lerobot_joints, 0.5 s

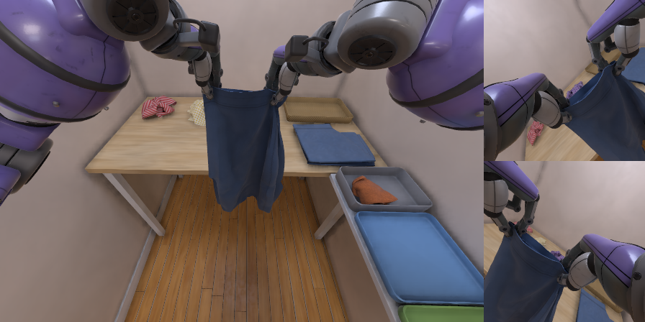R joints 110 46 -64 123 54 -79 63, 526 -69 1154, 27 19 -94, 93 21 31, 1, tips 16 39 123, 24 55 125, 6 55 124, -10 43 56. L joints 102 33 -50 120 48 -100 48, 522 66 1170, 27 1 -96, -92 29 -25, 0, tips 16 -40 124, 25 -53 126, 8 -52 124, -10 -43 56. Torso joints 443. Base. Head 0 46. Camera 162 0 1328, 70 0 -72, 0 -100 0
{"right_j1.pos": 109.7, "right_j2.pos": 45.8, "right_j3.pos": -64.2, "right_j4.pos": 123.2, "right_j5.pos": 53.7, "right_j6.pos": -78.6, "right_j7.pos": 63.1, "right_grip.pos": 1, "right_thumb_x.pos": 15.5, "right_thumb_y.pos": 38.7, "right_thumb_z.pos": 123.5, "right_index_x.pos": 24.0, "right_index_y.pos": 54.5, "right_index_z.pos": 125.5, "right_middle_x.pos": 5.7, "right_middle_y.pos": 55.0, "right_middle_z.pos": 124.3, "right_ring_x.pos": -10.4, "right_ring_y.pos": 43.2, "right_ring_z.pos": 55.5, "left_j1.pos": 102.4, "left_j2.pos": 32.6, "left_j3.pos": -49.6, "left_j4.pos": 120.3, "left_j5.pos": 48.0, "left_j6.pos": -99.8, "left_j7.pos": 47.7, "left_grip.pos": 0, "left_thumb_x.pos": 16.4, "left_thumb_y.pos": -40.0, "left_thumb_z.pos": 123.8, "left_index_x.pos": 24.5, "left_index_y.pos": -53.4, "left_index_z.pos": 125.6, "left_middle_x.pos": 7.6, "left_middle_y.pos": -52.2, "left_middle_z.pos": 124.2, "left_ring_x.pos": -10.1, "left_ring_y.pos": -43.0, "left_ring_z.pos": 55.5, "t1.pos": 442.6, "forward.pos": 0.0, "left.pos": 0.0, "turn_left.pos": 0.0, "pan.pos": 0.0, "tilt.pos": 45.8}

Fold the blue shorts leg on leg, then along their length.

{"right_j1.pos": 104.2, "right_j2.pos": 46.3, "right_j3.pos": -66.2, "right_j4.pos": 123.3, "right_j5.pos": 49.4, "right_j6.pos": -75.6, "right_j7.pos": 63.7, "right_grip.pos": 0, "right_thumb_x.pos": 17.3, "right_thumb_y.pos": 58.7, "right_thumb_z.pos": 115.4, "right_index_x.pos": 20.7, "right_index_y.pos": 42.8, "right_index_z.pos": 120.2, "right_middle_x.pos": 5.4, "right_middle_y.pos": 46.1, "right_middle_z.pos": 119.5, "right_ring_x.pos": -10.3, "right_ring_y.pos": 42.6, "right_ring_z.pos": 56.1, "left_j1.pos": 96.6, "left_j2.pos": 34.1, "left_j3.pos": -51.6, "left_j4.pos": 120.8, "left_j5.pos": 44.8, "left_j6.pos": -95.8, "left_j7.pos": 47.4, "left_grip.pos": 0, "left_thumb_x.pos": 17.3, "left_thumb_y.pos": -61.1, "left_thumb_z.pos": 114.7, "left_index_x.pos": 20.7, "left_index_y.pos": -41.9, "left_index_z.pos": 120.4, "left_middle_x.pos": 5.3, "left_middle_y.pos": -44.3, "left_middle_z.pos": 120.1, "left_ring_x.pos": -10.1, "left_ring_y.pos": -42.5, "left_ring_z.pos": 56.0, "t1.pos": 442.7, "forward.pos": 0.0, "left.pos": 0.0, "turn_left.pos": 0.0, "pan.pos": 0.0, "tilt.pos": 45.7}
